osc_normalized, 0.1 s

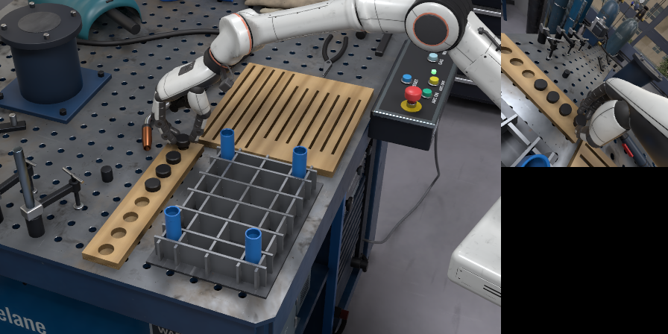R 827 230 52, 0 0 -100, 86 51 0, 23, tips 21 43 176, 35 89 178, 8 87 177, -14 59 80, -31 59 73. Base. Camera -189 1246 1129, 49 -60 -63, -78 -63 0

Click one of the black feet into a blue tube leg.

[-0.005, 0.002, 0.109, 0.000, 0.000, 0.000, 0.87, 0.000, 0.000, 0.000, 0.000, 0.000, 0.000, 0.000, 0.000, 0.000, 0.000, 0.000, 0.000, 0.000, 0.000, 0.000, 0.000, 0.000, 0.000]
